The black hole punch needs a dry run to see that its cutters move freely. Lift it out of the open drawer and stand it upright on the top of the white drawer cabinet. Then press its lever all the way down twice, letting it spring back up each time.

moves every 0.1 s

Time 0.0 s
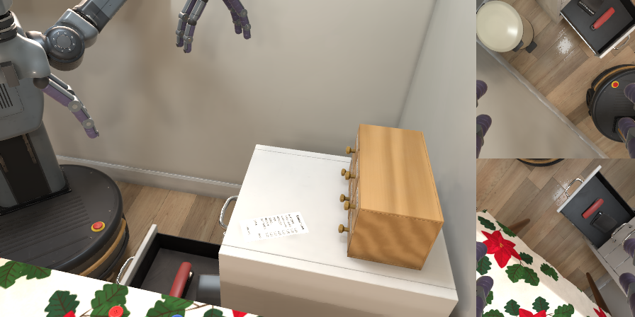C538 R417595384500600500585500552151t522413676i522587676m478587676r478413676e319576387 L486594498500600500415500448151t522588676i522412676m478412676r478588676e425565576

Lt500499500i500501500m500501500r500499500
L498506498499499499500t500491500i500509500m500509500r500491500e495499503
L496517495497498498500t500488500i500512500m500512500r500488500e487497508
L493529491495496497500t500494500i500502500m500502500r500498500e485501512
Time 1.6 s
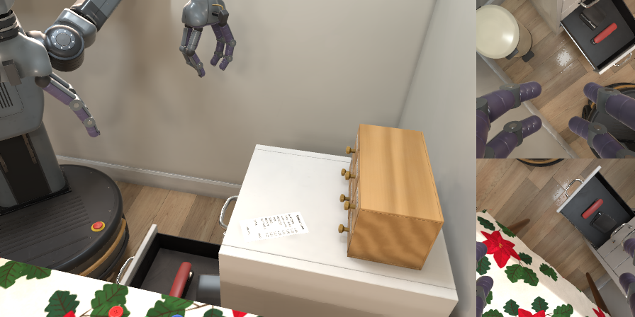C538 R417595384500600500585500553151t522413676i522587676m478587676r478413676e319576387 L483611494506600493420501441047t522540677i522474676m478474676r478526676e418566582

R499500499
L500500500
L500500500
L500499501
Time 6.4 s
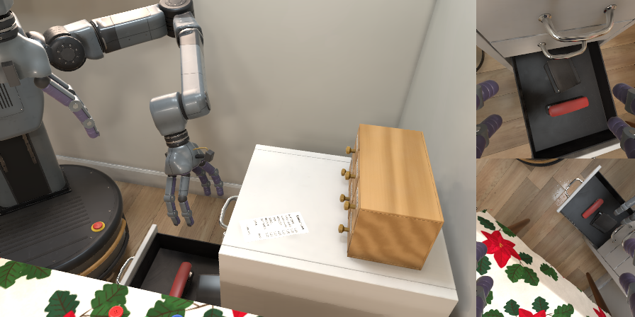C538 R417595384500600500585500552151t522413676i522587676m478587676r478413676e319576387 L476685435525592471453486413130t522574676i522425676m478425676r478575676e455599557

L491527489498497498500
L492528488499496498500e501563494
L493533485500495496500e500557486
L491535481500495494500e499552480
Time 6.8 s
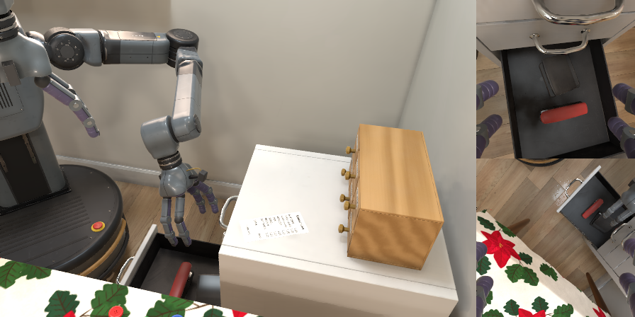C538 R417595384500600500585500552151t522413676i522587676m478587676r478413676e319576387 L473697430530591471458486410130t522574676i522425676m478425676r478575676e456625554

L490541479501494492500e497552472
L491544475502493490500e496550463
L491542473503493489500e494547459
L492536474503494489500
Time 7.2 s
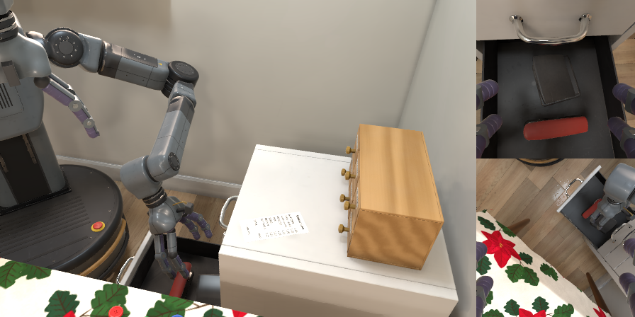C538 R417595384500600500585500552151t522413676i522587676m478587676r478413676e319576387 L470716419543587478466493406130t522574676i522425676m478425676r478575676e454647539

L494528478503495490500
L496520483502497492500
L498511490501498495500
hold
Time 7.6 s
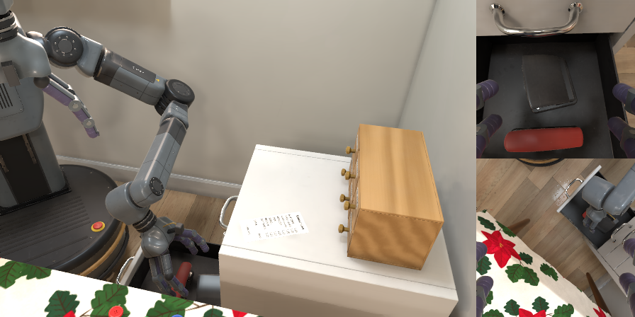C538 R417595384500600500585500552151t522413676i522587676m478587676r478413676e319576387 L468725412554583484471500404130t522574676i522425676m478425676r478575676e450658528

hold
L500500501
hold
hold
L503506500498498501500
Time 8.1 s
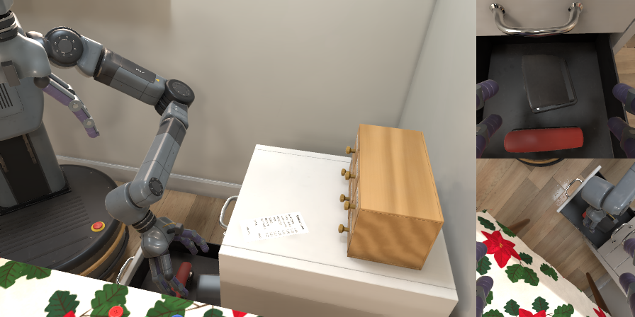C538 R417595384500600500585500552151t522413676i522587676m478587676r478413676e319576387 L468725412554583483471500404130t522574676i522425676m478425676r478575676e450658528

L506514500496495502500
L509523499494493503500
L512528499494492504500
L513527499495494503500
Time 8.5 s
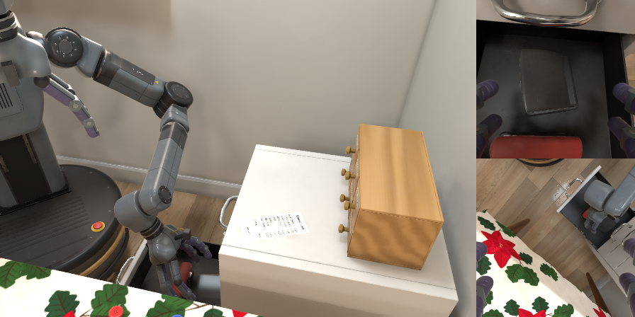C538 R417595384500600500585500552151t522413676i522587676m478587676r478413676e319576387 L472734412552584483481492402130t522574676i522425676m478425676r478575676e448661528

L513525498496496502500
L513522498497497502500
L512520498498498501500
L511518498
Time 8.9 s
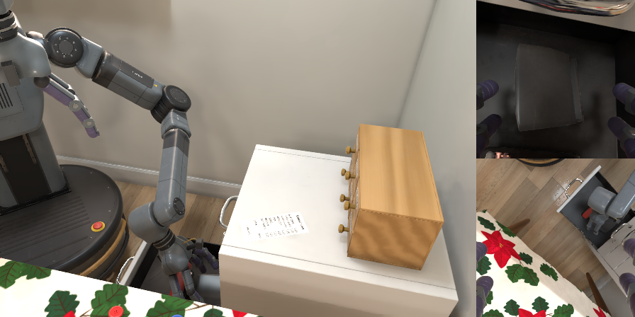C538 R417595384500600500585500552151t522413676i522587676m478587676r478413676e319576387 L478744411551584482486487402130t522574676i522425676m478425676r478575676e446663527

L510517497499500500500
L509514498
L507512499
L505507500
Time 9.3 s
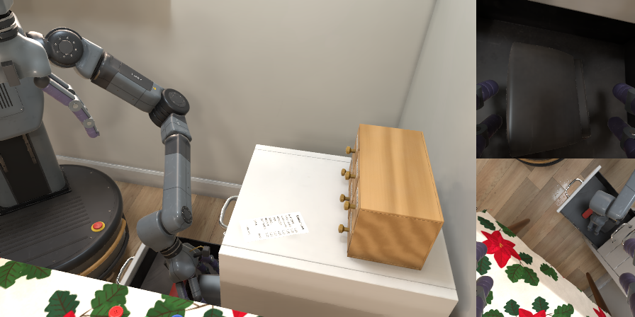C538 R417595384500600500585500552151t522413676i522587676m478587676r478413676e319576387 L482751410551584481486486402130t522574676i522425676m478425676r478575676e445665525

L502502500
hold
hold
Lt500492500i500507500m500507500r500493500
Lt500488500i500510500m500510500r500490500
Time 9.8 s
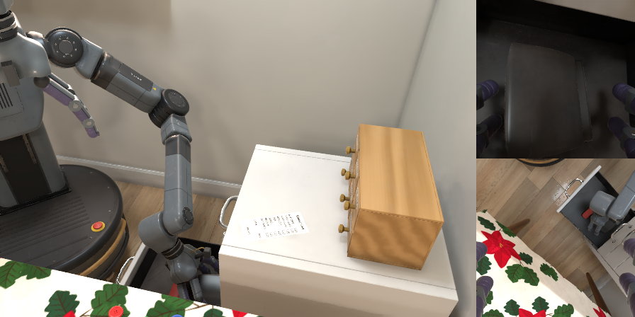C538 R417595384500600500585500552151t522413676i522587676m478587676r478413676e319576387 L482751410551584481486486402126t522572676i522427676m478427676r478573676e445665525

Li500510500m500510500r500490500
Lt500494500i500510500m500510500r500490500
Lt500497500i500511500m500511500r500489500
Lt500496500i500511500m500511500r500489500
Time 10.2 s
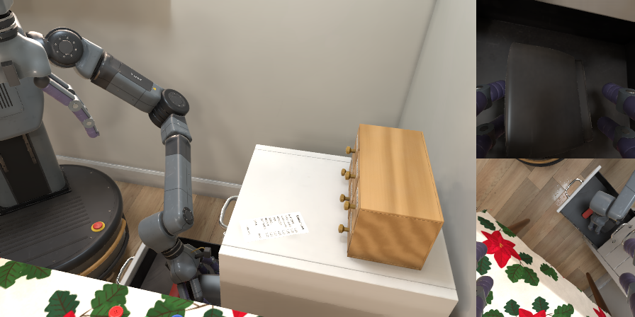C538 R417595384500600500585500552151t522413676i522587676m478587676r478413676e319576387 L482751410551584481486486402101t522561676i522440676m478438676r478560676e445665525

Lt500494500i500511500m500498500r500489500
Lt500492500i500511500r500489500
Lt500492500i500512500r500501500
Lt500492500i500512500
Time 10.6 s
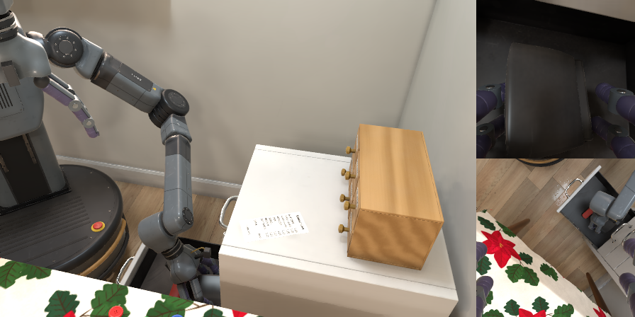C538 R417595384500600500585500552151t522413676i522587676m478587676r478413676e319576387 L482751410551584481486486402079t522553676i522454676m478437676r478552677e445665524

Lt500491500i500512500
Lt500489500i500506500
Lt500488500i500506500
Lt500488500i500501500
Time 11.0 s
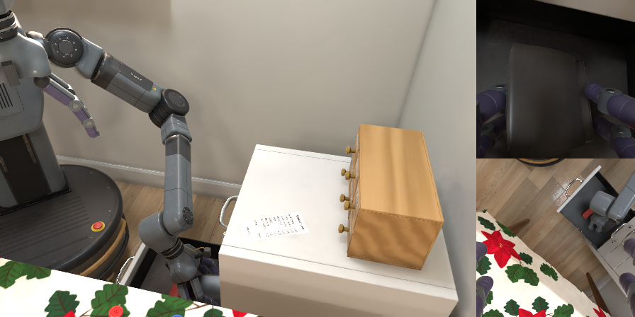C538 R417595384500600500585500552151t522413676i522587676m478587676r478413676e319576387 L482751410551584481486486402059t522542676i522463677m478437676r478555676e445665525

Lt500496498i500512497m500511500r500489499
Lt500489496i500527492m500528499r500473497
Lt500480492i500540484m500543494r500458491
Lt500479492i500538483m500545492r500453488
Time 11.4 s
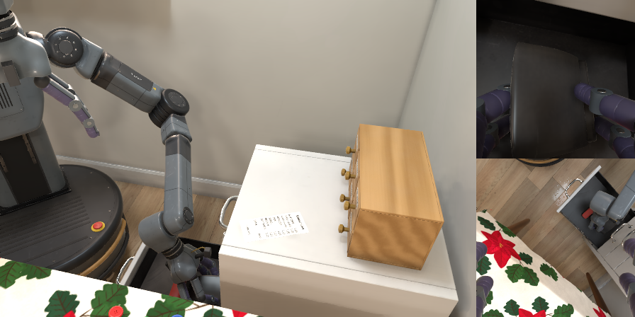C538 R417595384500600500585500552151t522413676i522587676m478587676r478413676e319576387 L482751410551584481486486402036t522529673i522474673m478443676r478554676e445665525

Lt500484494i500531487m500544492r500450487
Li500525491r500452488
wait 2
L499491501500500501500
L499482504501500503500
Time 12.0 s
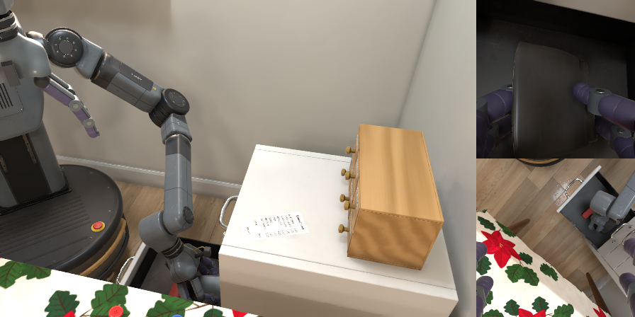C538 R417595384500600500585500552151t522413676i522587676m478587676r478413676e319576387 L482751410551584481486486402029t523527672i522479671m478445676r478555676e445665525

L501475507502500506500
L499471508502500508500
L498469508502500508500
L494470507502500507500
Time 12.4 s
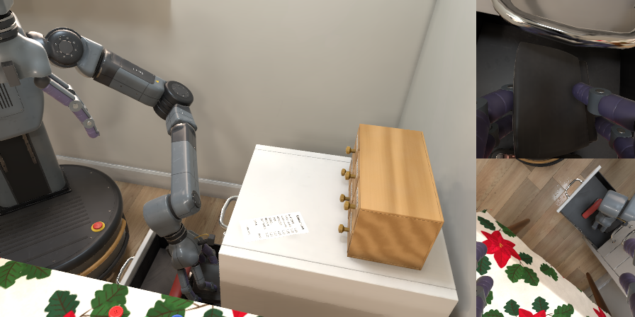C538 R417595384500600500585500552151t522413676i522587676m478587676r478413676e319576387 L481739413541590483487487402028t523527672i522479671m478445676r478555676e449659529

L482477508
L469483510e500497511
L462484512500500498500
L464478511499500496500i500524492m500542493
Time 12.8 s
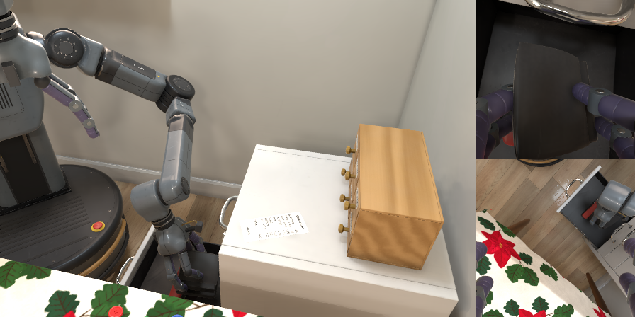C538 R417595384500600500585500552151t522413676i522587676m478587676r478413676e319576387 L469731418539591484488488402028t523527672i522479671m478445676r478555676e450656534

L475466508499500496500
L488454506500500497500
L496446504500500497500
L498445504499500498500
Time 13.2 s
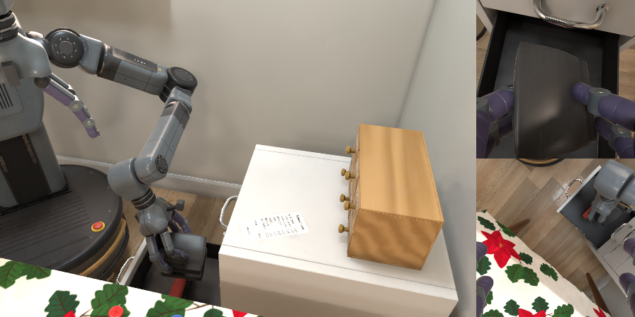C538 R417595384500600500585500552151t522413676i522587676m478587676r478413676e319576387 L462713421544588482487487402028t523527672i522479672m478445676r478555676e453650537

L501444504499500498500
L501445505500500498500
L501445507500500498500t499485495
L500446508500500498500
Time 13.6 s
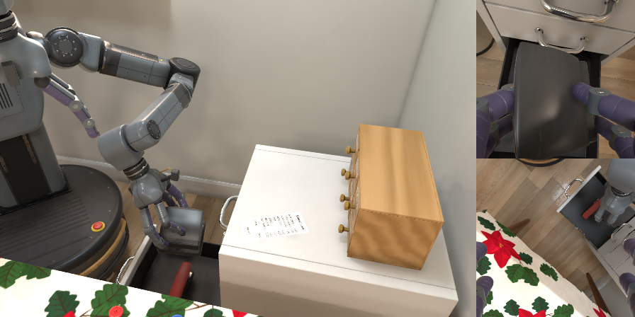C538 R417595384500600500585500552151t522413676i522587676m478587676r478413676e319576387 L462690423546587481486486402028t523527672i522479672m478445676r478555676e456642539

L502446508500500498500
L504446507499500498500e504487501
L509445507499500498500
L512446507500500498500
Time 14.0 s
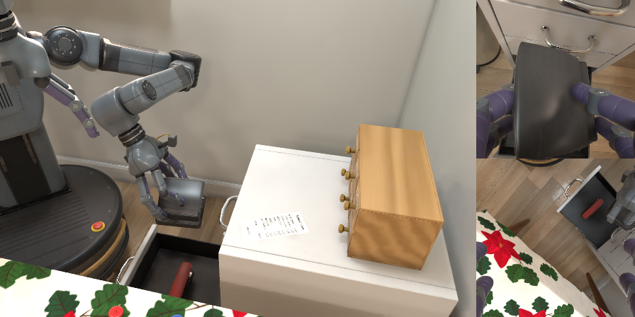C538 R417595384500600500585500552151t522413676i522587676m478587676r478413676e319576387 L463670426548586480485485402028t522527672i522479672m478445676r478555676e458635540

L516447505500501498500
L519449504
L524451503499500499500
L528454502
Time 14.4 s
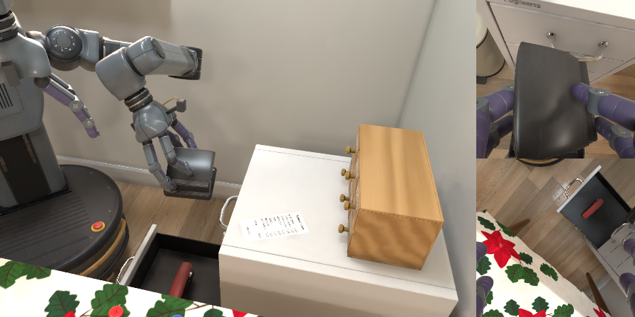C538 R417595384500600500585500552151t522413676i522587676m478587676r478413676e319576387 L472646428549585479484485402028t522527672i522479672m478445676r478555676e460630538

L534458501499500498500
L538463500i501523492
L542469498e504488493
L545475496499499499500
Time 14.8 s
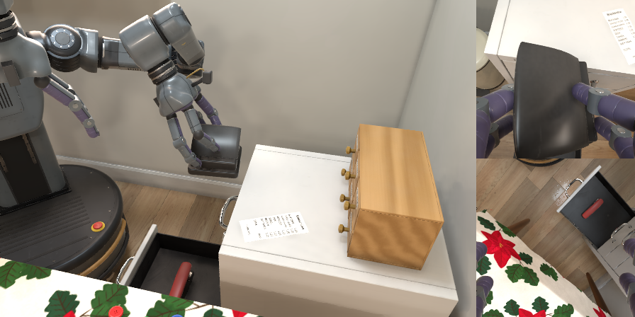C538 R417595384500600500585500552151t522413676i522587676m478587676r478413676e319576387 L486631428549584478483485403028t522526672i522479672m478445676r478555676e462626535

L549482495
L551491493499499498500
L552500492
L549506491
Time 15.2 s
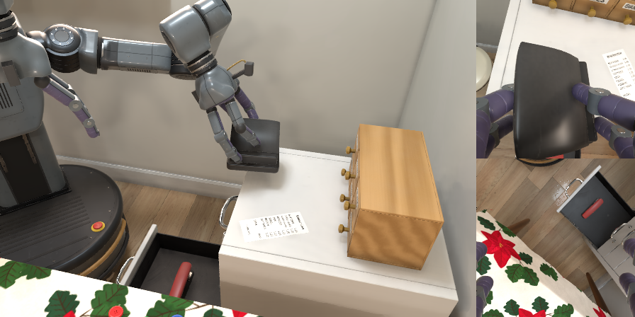C538 R417595384500600500585500552151t522413676i522587676m478587676r478413676e319576387 L511626425550584479485485402028t522526672i522479672m478445676r478555676e463625529

L542512491
L534516493
L523516495
L514513497
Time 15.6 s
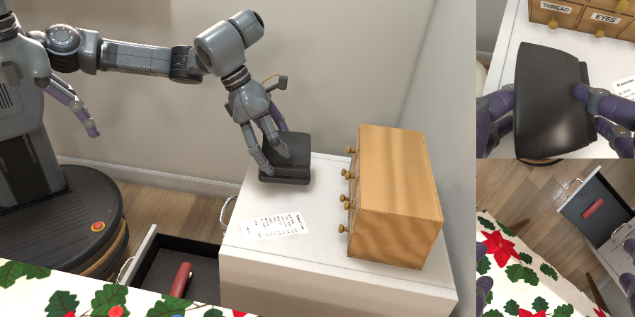C538 R417595384500600500585500552151t522413676i522587676m478587676r478413676e319576387 L525631423550584479485485402028t522526672i522479672m478445676r478555676e463627525

L506506498
L501501500499499499500
hold
L499498500499500499500
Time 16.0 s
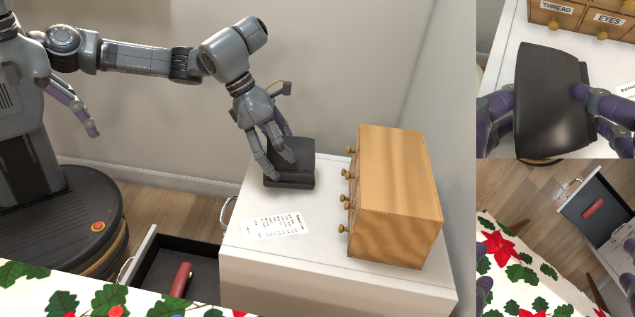C538 R417595384500600500585500552151t522413676i522587676m478587676r478413676e319576387 L528634422551583479485484402028t522526672i522479672m478445676r478555676e463627526

L500498500
hold
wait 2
L499498500
L498497500
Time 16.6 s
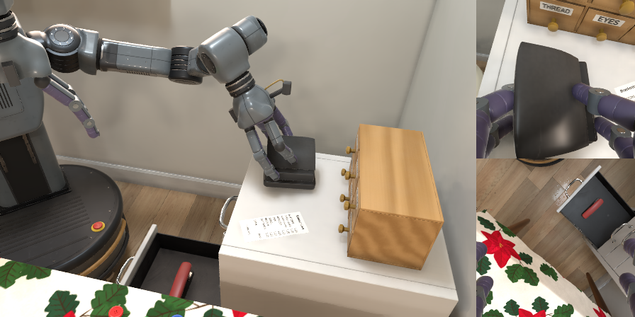C538 R417595384500600500585500552151t522413676i522587676m478587676r478413676e319576387 L528634422551583478485484403028t522526672i522479672m478445676r478555676e463627526

Lt500486495i501522492m501543492r501452487
L499498500
hold
Li501522493m501542493
L499500500i501522493m501542493
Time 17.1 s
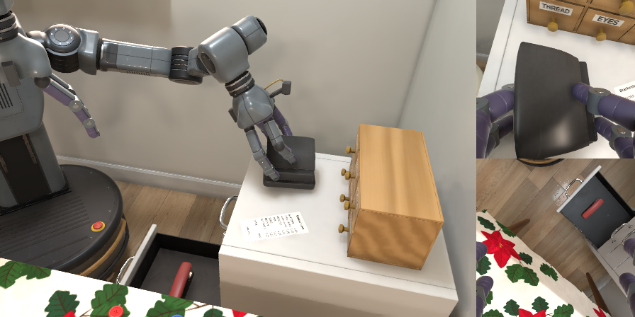C538 R417595384500600500585500552151t522413676i522587676m478587676r478413676e319576387 L528634422551583478485483403028t523526672i522479672m478445676r478555676e463627526

L499502501i501522493m501542493
L499503501i501523492m501542492r501452487
L500503501i501523492m501542493r501452487
L499504500i501523492m501542493r501452487
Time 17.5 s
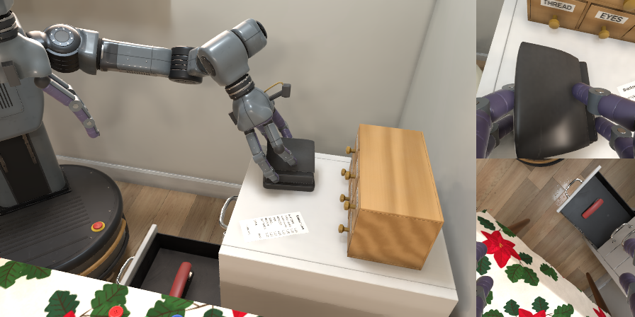C538 R417595384500600500585500552151t522413676i522587676m478587676r478413676e319576387 L528636422552583478485484403028t523526672i522479673m478445675r478555676e462627527

L499504500i501522492m501542492r501452487
L499504500t499486496i501522492m501542493r501452487
L500506500i501522492m501542493r501452487
L500499500500500500500i501523492m501542493r501452487
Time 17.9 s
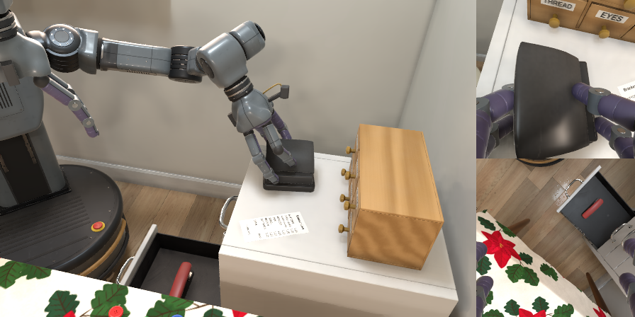C538 R417595384500600500585500552151t522413676i522587676m478587676r478413676e319576387 L528637422553582477485482403028t523526672i522479673m478445676r478555676e462628528

L500498500501500501500i501523492m501542493r501452487
hold
hold
hold
L500500500
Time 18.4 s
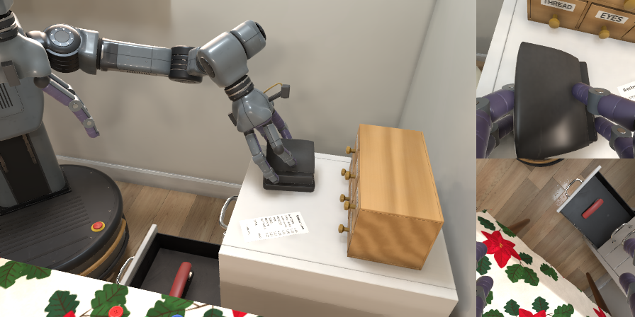C538 R417595384500600500585500552151t522413676i522587676m478587676r478413676e319576387 L528636422552582477485483403028t522526673i522479673m478445676r478555676e462627528

L500501500t499490497i501516495m501530497r501465494
L500501500501500501500t500497499i500505499m500509500r500490499
Lt500501500i500500501m500499500r500501500
Lt500502500i500499500m500498500r500502500
Lt500503500i500499499m500497500r500502500
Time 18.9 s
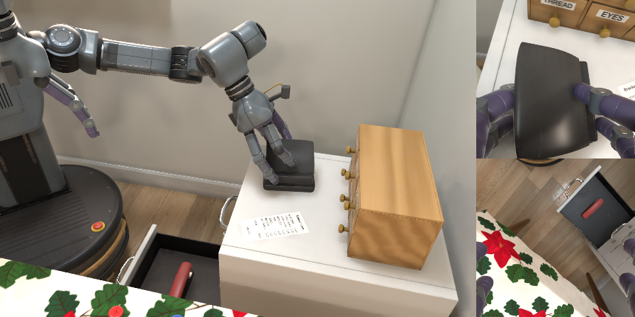C538 R417595384500600500585500552151t522413676i522587676m478587676r478413676e319576387 L528637422552583478485483403033t523528672i522476674m478443675r478558676e462627528

Lt500506501i500497499m500496500r500503500
Lt500524503i500475501m500488500r500513500
Lt500535503i500456501m500481501r500520500
Lt500532501i500457500m500476500r500524499
